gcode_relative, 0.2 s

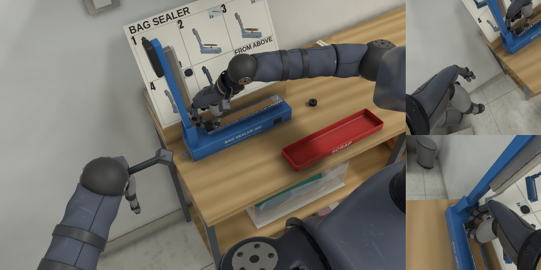R 579 96 89, 0 -1 -100, 68 73 -1, 20, tips 16 30 124, 24 65 125, 7 65 125, -10 40 62, -21 39 56. L 395 358 185, 0 0 -100, -100 0 0, 70, tips 15 -4 125, 24 -89 126, 6 -89 125, -10 -40 66, -22 -39 60. Base. Camera -74 310 810, 64 -19 -74, -41 -90 -12

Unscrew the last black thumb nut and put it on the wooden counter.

T1 G91 G1 X-0.1 Y0.5 Z-0.5 A0.3 B-0.2 C-6.1 S24.3
T1 M100 (thumb) 0.0 -2.7 0.2
T1 M100 (index) 0.3 4.3 -0.2
T1 M100 (middle) 0.0 4.3 0.1
T2 G91 G1 X0.0 Y0.0 Z0.0 A0.0 B0.0 C0.0 S70.5
